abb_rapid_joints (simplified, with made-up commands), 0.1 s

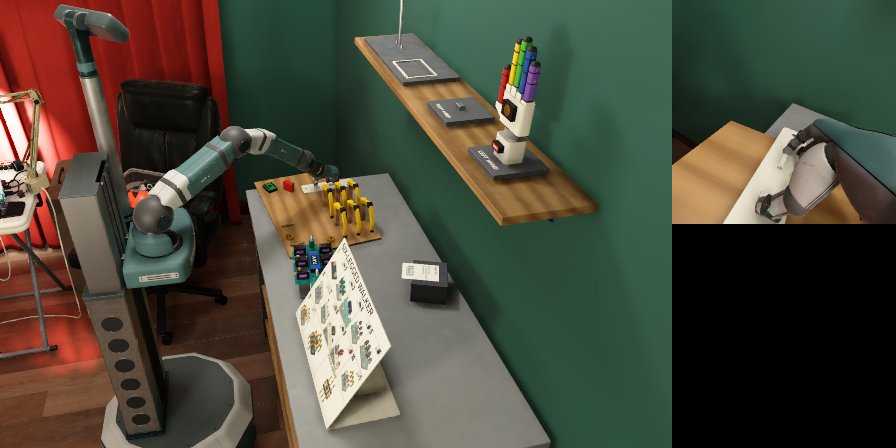R joints -37 64 65 7 40, 656 495 31, -5 44 -89, 99 11 0, 46, tips 16 5 124, 15 88 125, 7 43 67. Torso joints 602. Base. Camera 323 -1482 1258, 15 80 -58, 98 -18 0
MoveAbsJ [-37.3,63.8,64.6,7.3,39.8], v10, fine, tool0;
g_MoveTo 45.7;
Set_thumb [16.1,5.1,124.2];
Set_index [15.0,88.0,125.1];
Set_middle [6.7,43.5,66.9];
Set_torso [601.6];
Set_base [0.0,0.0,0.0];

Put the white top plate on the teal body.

MoveAbsJ [-37.5,64.7,61.6,11.1,34.7], v200, fine, tool0;
g_MoveTo 31.1;
Set_thumb [15.0,10.1,124.3];
Set_index [15.3,81.8,125.2];
Set_middle [6.7,43.5,66.5];
Set_base [0.2,0.0,0.0];
